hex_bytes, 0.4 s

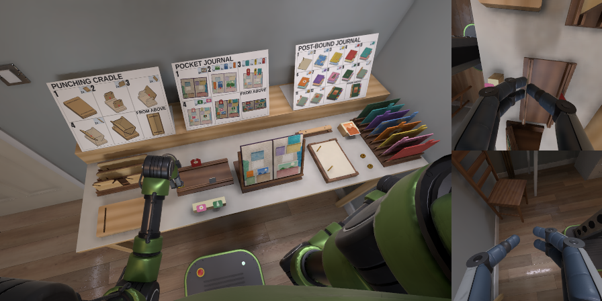R 588 705 66, 13 71 -69, -99 4 -15, 21, tips 0 -20 145, 12 18 147, -12 18 146. L -193 770 332, 11 99 -6, -24 9 97, 0, tips 0 7 145, 12 -7 147, -12 -7 147. Base. Camera 1704, 0 85 53, 100 0 0

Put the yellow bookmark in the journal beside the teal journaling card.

800800800800800800D4C8008008008008008008008008006837C5605800800800FFF800800800800800800800800800800800800
